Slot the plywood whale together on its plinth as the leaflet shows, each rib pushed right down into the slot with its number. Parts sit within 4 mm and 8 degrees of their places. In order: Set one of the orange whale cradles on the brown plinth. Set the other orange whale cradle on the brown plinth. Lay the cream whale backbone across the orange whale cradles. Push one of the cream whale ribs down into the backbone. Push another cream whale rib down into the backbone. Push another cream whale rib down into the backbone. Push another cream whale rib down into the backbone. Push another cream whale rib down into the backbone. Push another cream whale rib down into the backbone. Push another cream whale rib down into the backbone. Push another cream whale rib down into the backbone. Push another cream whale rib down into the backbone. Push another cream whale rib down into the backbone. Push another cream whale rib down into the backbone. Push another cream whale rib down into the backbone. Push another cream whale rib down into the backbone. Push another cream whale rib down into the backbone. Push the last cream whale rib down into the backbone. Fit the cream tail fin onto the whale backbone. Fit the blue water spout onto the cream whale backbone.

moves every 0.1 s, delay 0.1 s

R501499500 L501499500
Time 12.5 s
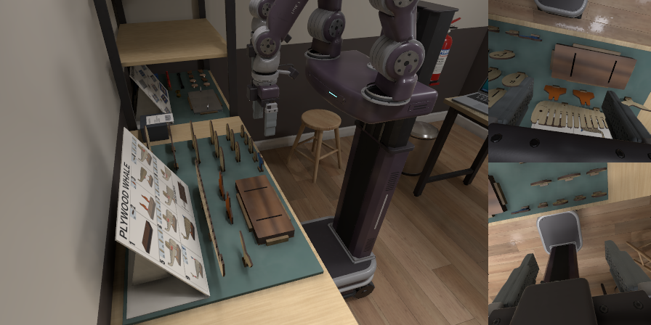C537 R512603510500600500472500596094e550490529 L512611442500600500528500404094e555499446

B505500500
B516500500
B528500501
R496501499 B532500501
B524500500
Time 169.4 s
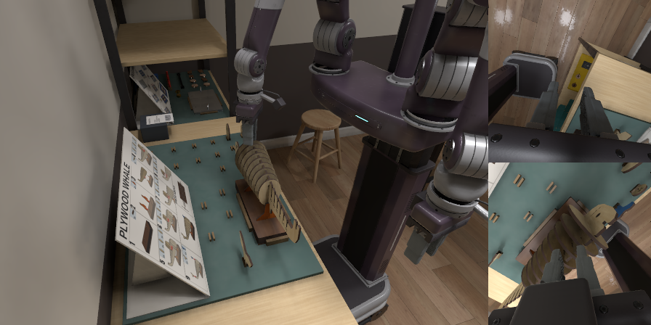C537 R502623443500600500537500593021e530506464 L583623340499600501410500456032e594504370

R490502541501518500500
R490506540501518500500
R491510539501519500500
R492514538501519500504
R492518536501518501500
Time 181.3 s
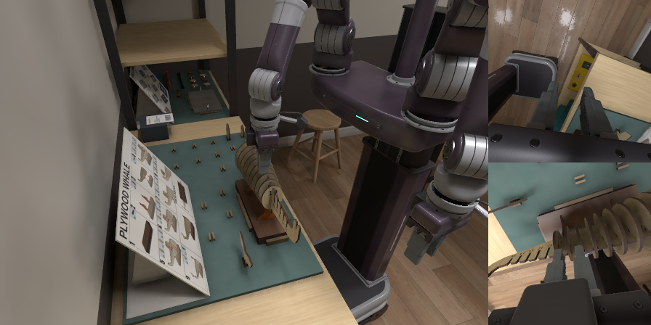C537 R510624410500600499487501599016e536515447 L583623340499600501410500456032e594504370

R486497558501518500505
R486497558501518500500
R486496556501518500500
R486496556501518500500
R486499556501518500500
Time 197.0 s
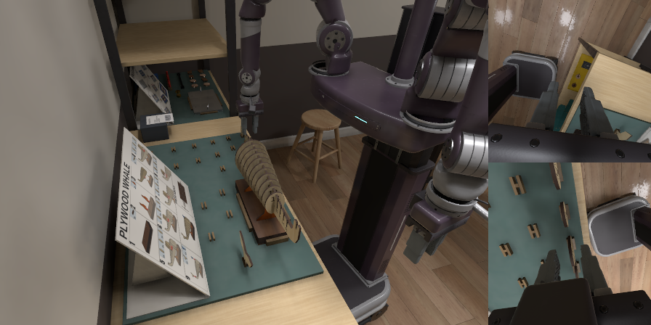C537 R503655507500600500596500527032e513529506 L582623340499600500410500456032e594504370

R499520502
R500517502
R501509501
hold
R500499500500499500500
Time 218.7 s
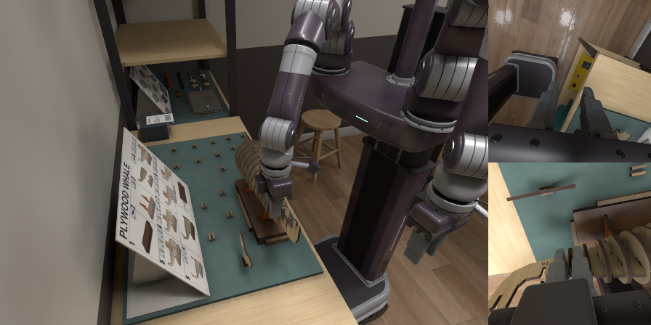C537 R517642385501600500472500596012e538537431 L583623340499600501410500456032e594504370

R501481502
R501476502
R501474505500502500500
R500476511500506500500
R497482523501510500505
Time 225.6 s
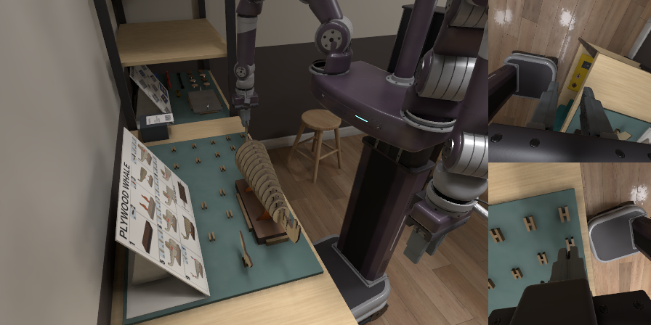C537 R499655523500600500596500528004e511529518 L582623340499600500410500456032e594504370

R504487482500493500500
R506480469500489500500
R507476459499486500500
R508473452499484500500
R509472450499484500500
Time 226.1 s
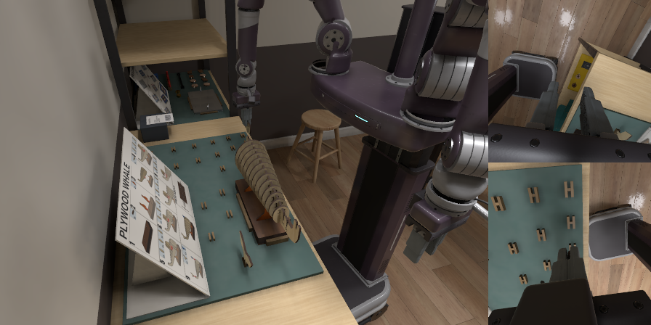C537 R500648511500600500591500542004e513522508 L582623340499600500410500456032e594504370

R508471452500484499500
R508471453500483499500
R508471453499483499500
R509470451498483499500
R508469451498484499500
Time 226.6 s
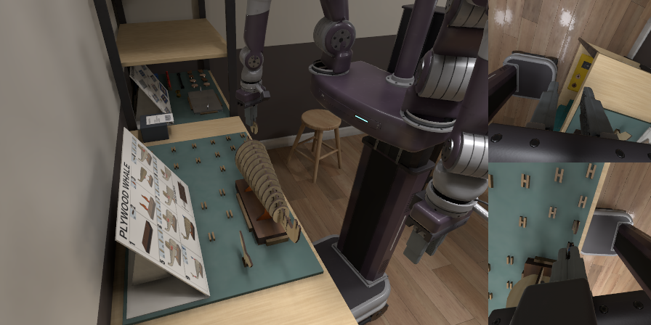C537 R504633485500600501574499567004e523508488 L582623340499600500410500456032e594504370

R507469450499484499500
R507471450499483499500
R507473450499483499500
R508481449499483499500
R509490447499483499500
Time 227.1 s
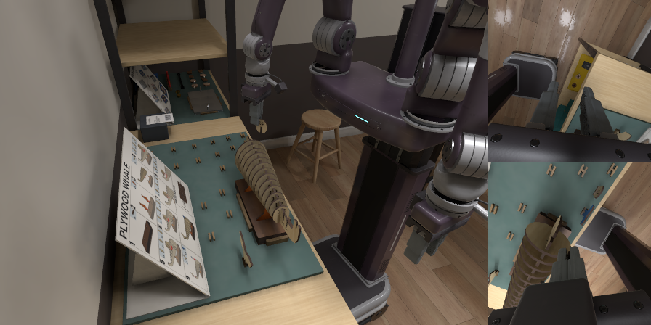C537 R508617458500600501551499586004e536499476 L583623340499600500410500456032e594504370

R508498450498485499500
R507502455498487499500
R507504460498488500500
R508504462499488500500
R507504456499487500500
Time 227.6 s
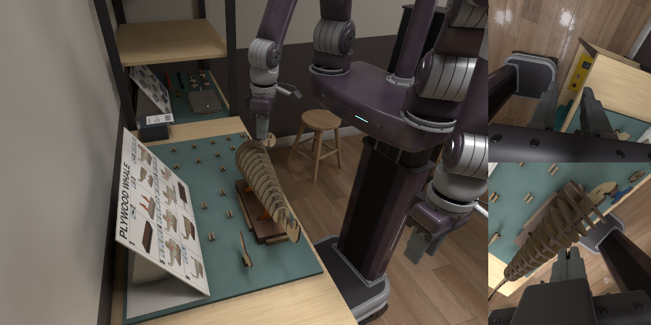C537 R512616433500600501526499597004e539502463 L582623340499600500410500456032e594504370

R506503449499485500500
R506504445499484500500
R508507444499483499500
R508509444498483499500
R508510445498483500500
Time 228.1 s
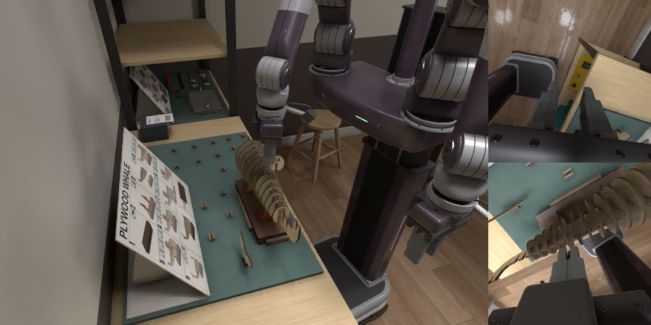C537 R515618406500600501499499600004e540512448 L583623340499600500410500456032e594504370

R508509449498484500500
R508509455499486500500
R506513469499490500500
R503515484498495500500
R501510495498498500500
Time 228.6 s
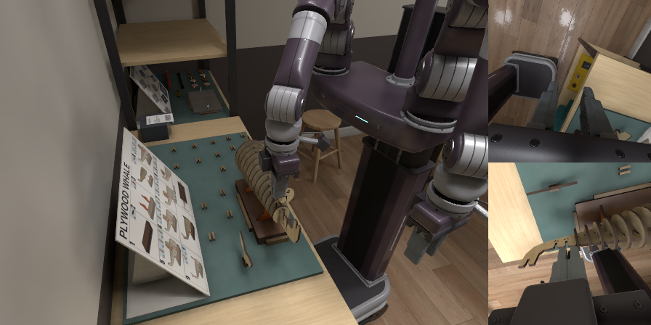C537 R519624381500600501473499596004e541527433 L583623340499600500410499456032e594504370

hold
hold
hold
R500506501500500500509
R500513501
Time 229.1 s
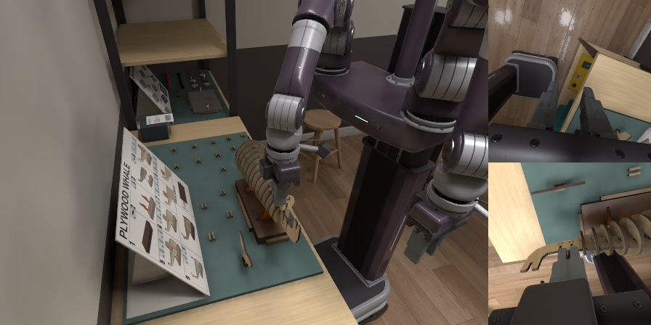C537 R519627380500600500472500596004e541529432 L583623340499600500410500456032e594504370

R499516502
R499516502500500500509
R500521502
R501525502
R501521502
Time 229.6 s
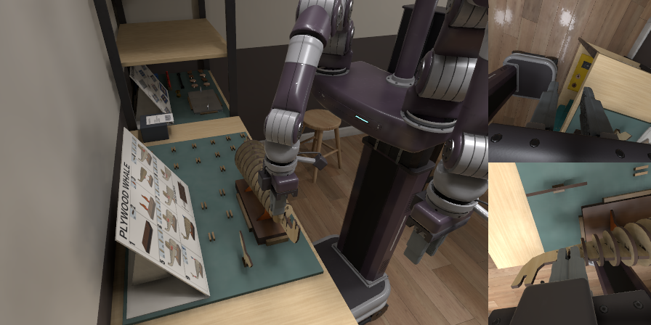C537 R518636380500600500472500596005e540536430 L583623340499600500410500456032e594504370

R501514501
R501506501
hold
hold
hold
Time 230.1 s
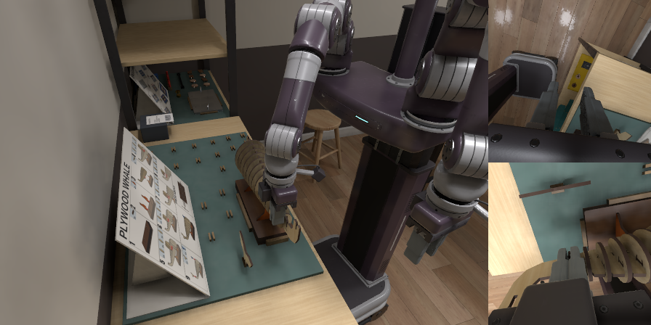C537 R519643380500600500472500596005e539540429 L583623340499600501410500456032e594504370

hold
hold
R500499502
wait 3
R501499502500500500514
R501499502500500500507
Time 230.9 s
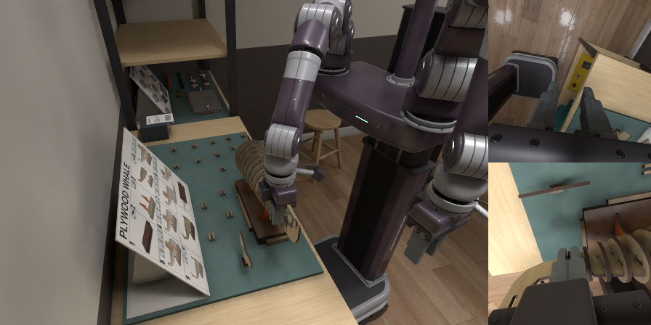C537 R519643380500600500472500596005e539540429 L583623340499600501410500456032e594504370

hold
hold
R500495501
R500488501
R500481501
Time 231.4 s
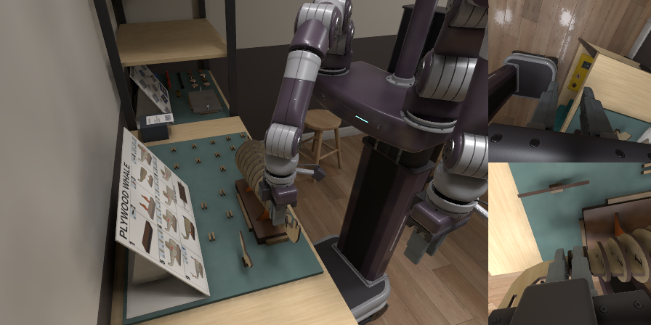C537 R519642380500600500472500596012e539540429 L583623340499600501410500456032e594504370

R501476501
R500474505500503500504
R499475510500507500500
R498481521500511500500
R496488536500515500500
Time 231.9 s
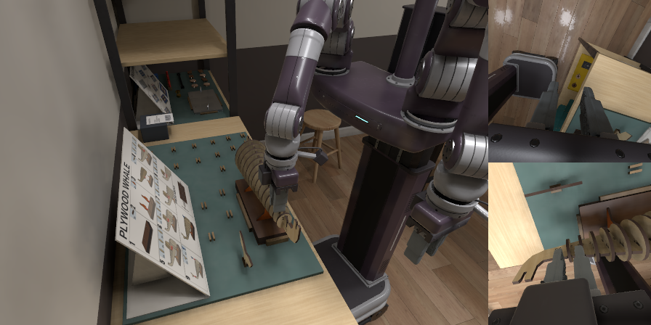C537 R518631382500600500476500597016e540531432 L583623340499600501410500456032e594504370

R496492548500517500500
R496492553500518500500
R496493555501518500505
R495493556501518500500
R494494555501518500500
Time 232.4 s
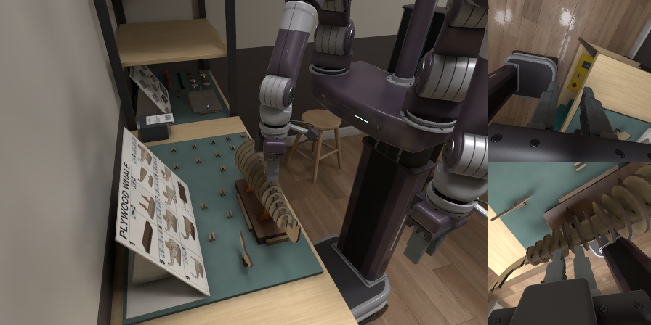C537 R516626405500600499507501600021e539516445 L583623340499600501410500456032e594504370

R494495554501518500500
R495496556501519500500
R495496556501519500500
R494496556501518500506
R494497556501518500500
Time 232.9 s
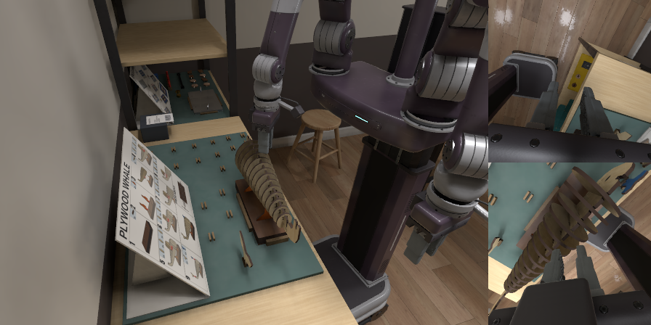C537 R513623434500600499540501592021e537506461 L583623340499600501410500456032e594504370

R494500556501519500500
R494504553501519500500
R495512551501519500500
R496522546501519500500
R497530542501519500505
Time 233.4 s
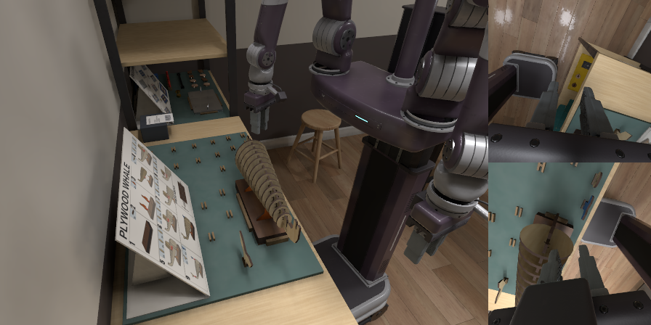C537 R510625461500600499568501573027e532503476 L583623340499600501410499456032e594504370

R497535540501519500500
R497537539501518501500e475531518 Le500500499
R497539539501518501500
R497539537501518501500
R496538534500518501500
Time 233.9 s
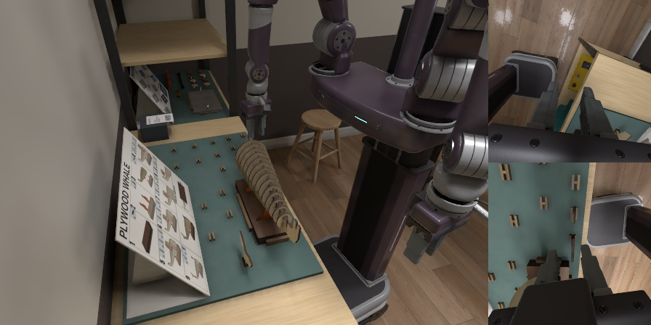C537 R508644482500600500589500546032e519518485 L582623340499600500410499456032e594504370

R497534527500514501500
R500528516
R501519507
Re501509500 Le500500499
R501501500
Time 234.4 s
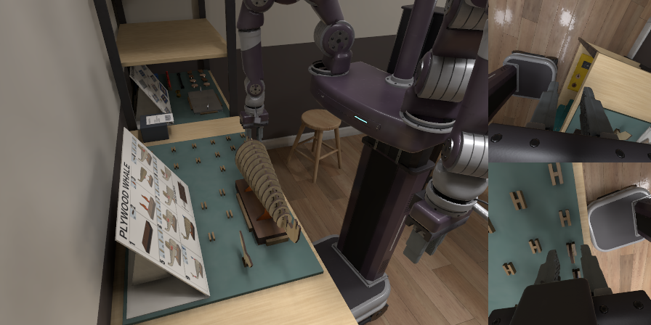C537 R507660494500600500596500528032e509533494 L582623340499600500410500456032e594504370

R500499500500501500500
hold
R500500501
hold
hold
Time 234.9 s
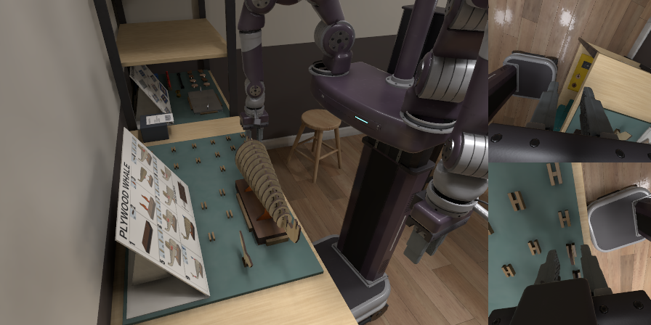C537 R507660493500600500596500527032e510533494 L582623340499600500410500456032e594504369

hold
R501500500
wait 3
R501509500500499500494
R501520500500499500490
R501522501
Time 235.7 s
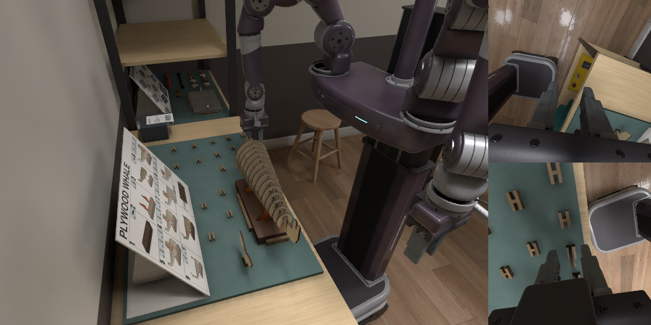C537 R507663493500600500596500528022e509535493 L583623340499600500410499456032e594504369

R501518501
R501510500
hold
hold
R501499501500500501478
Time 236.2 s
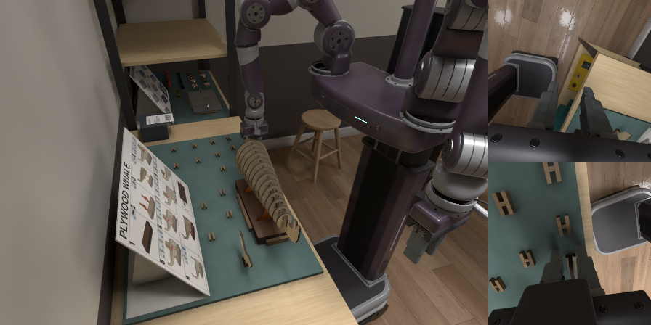C537 R507670493500600500596500528022e507543493 L582623340499600500410500456032e594504369

R501499501
hold
hold
hold
hold
R501495500
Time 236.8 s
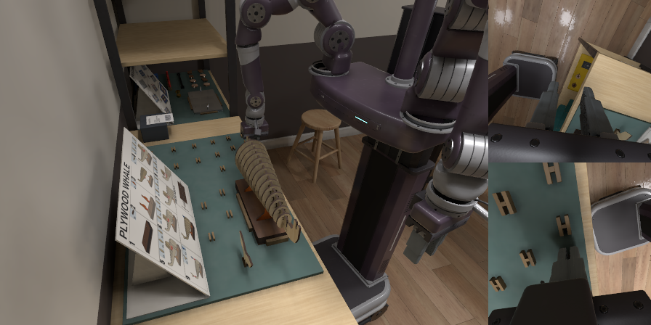C537 R507670493499600500596501528004e507543493 L582623340499600500410500456032e594504369

R502489499
R501482499
R501477500
R500477500
R499480500
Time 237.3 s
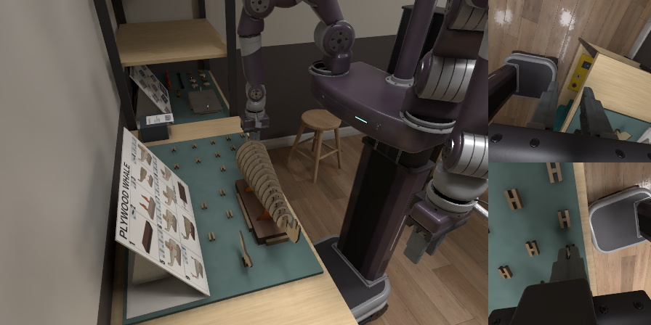C537 R507662493499600500596501528004e509536493 L583623340499600500410500456032e594504369

R499488500
hold
hold
hold
hold
R502490498500497500500
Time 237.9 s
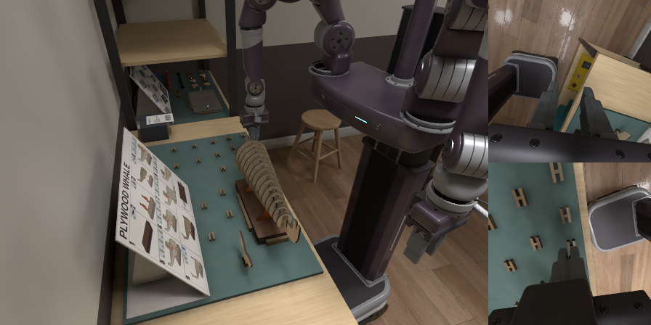C537 R507658493500600500596500528004e511531493 L582623340499600500410500456032e594504369

R503479493500493500500
R504468484500488499500
R504460475500485499500e514462480 Le500500501
R505458468500483499500
R504459463500482499500
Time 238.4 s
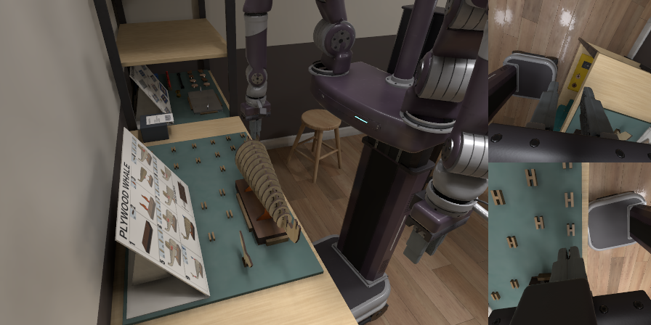C537 R508645486499600500590501543004e516519487 L583623340499600500410500456032e594504370

R505461463500481500500
R506460462500481500500
R507462460499481499500
R506467457499482498500
R506479452499481499500
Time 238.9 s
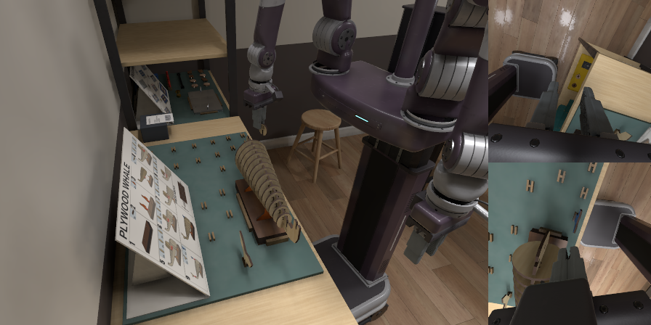C537 R510624466499600501571501570004e533502478 L583623340499600500410500456032e594504370

R506491448499481499500
R506498450499483499500
R506499454499485499500
R505499461499487499500
R504500465498488500500
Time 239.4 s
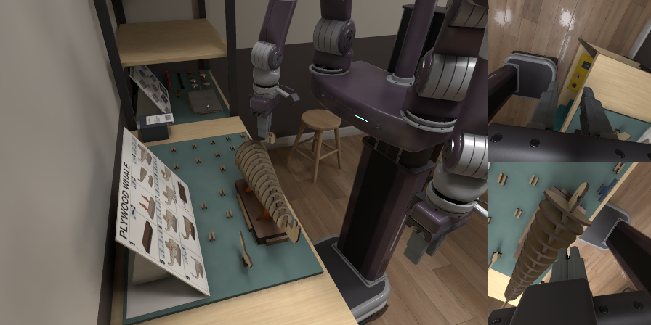C537 R513619440500600501546499589004e538502466 L582623340499600500410500456032e594504370

R504502460498487500500
R506504451499484500500
R507504446499482500500
R507504445499481500500
R507505446499481499500
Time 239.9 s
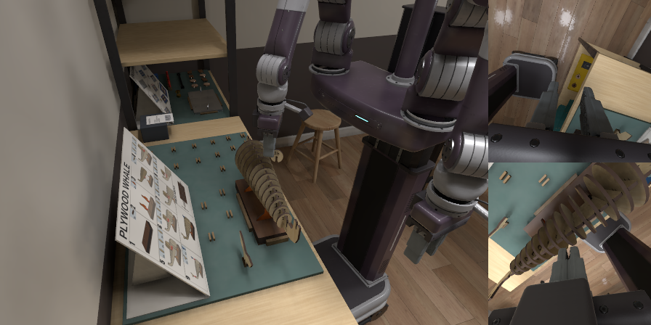C537 R516620416500600500520500598004e539508452 L583623340499600500410499456032e594504370

R507507448499482499500
R507506446498482500500
R507505445498482500500
R506506450499483500500
R506509458499486500500
